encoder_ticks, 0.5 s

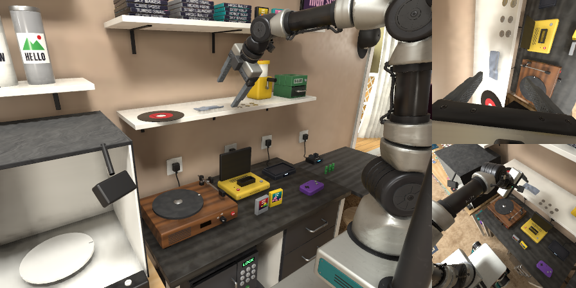R joints -51 0 -38 96 -12 43 -72, 580 84 1310, 67 0 -74, -74 0 -67, 110. Torso joints 221. Camera -191 645 1451, 78 -52 -34, -55 -83 -1
1469,2044,1612,3142,1910,2542,1232,110,221

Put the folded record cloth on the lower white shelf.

done
